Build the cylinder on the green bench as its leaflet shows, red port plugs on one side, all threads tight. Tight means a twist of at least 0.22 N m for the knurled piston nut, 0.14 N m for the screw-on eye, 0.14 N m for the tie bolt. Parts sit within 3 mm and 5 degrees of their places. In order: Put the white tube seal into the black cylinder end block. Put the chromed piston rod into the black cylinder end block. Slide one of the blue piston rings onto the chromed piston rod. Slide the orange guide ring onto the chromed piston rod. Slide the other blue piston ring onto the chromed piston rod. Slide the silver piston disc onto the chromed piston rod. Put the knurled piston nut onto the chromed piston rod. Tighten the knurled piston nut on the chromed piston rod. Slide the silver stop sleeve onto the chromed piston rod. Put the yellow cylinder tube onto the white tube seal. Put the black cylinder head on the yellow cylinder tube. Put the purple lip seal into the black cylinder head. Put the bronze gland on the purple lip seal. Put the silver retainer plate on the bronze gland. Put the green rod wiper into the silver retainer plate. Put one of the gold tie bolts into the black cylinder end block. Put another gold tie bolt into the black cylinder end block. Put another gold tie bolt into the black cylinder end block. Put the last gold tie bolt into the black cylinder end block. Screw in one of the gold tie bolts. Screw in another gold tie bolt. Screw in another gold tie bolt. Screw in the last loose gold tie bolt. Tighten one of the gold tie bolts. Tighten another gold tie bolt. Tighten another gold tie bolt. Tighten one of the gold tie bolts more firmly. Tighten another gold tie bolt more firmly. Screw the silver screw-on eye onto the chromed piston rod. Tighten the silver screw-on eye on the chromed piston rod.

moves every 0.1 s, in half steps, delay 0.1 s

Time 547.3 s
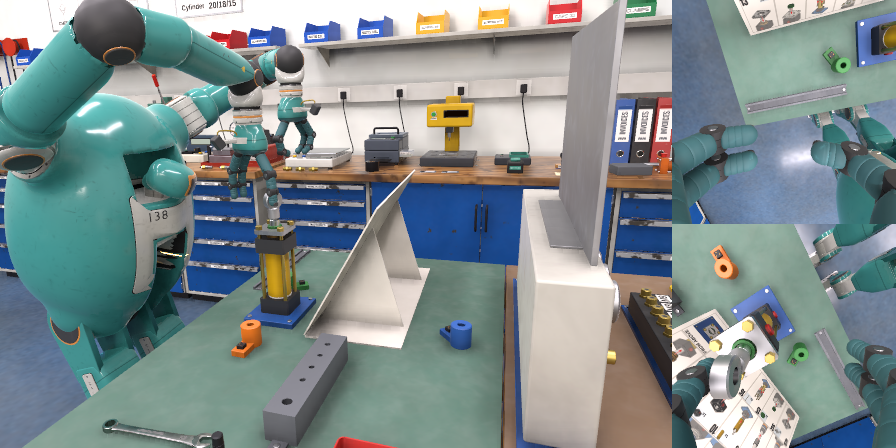C515 R452552493500600500432500573113t500433645i512563647m488563647e418477429 L469540557500600500444500417041t500530629i512472630m488472630e443482627

R478500535499482502500t500504501
R501500540499482502500t500505501
R521500530500482500500t500505501e516504529
R537502510500480500500t500503500e512510515
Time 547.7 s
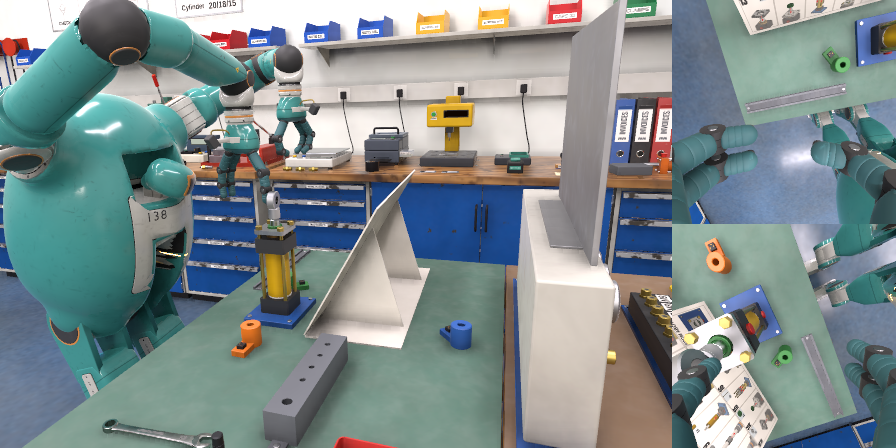C515 R447551499500600500422500563109t500436646i512563647m488563647e419477431 L468540557500600500444500417041t500530629i512472630m488472630e443482627

R537502485502480501500e504514493
R527502463502482501500
R509500450500484500500t500496500
R485500451500484500500t500495499
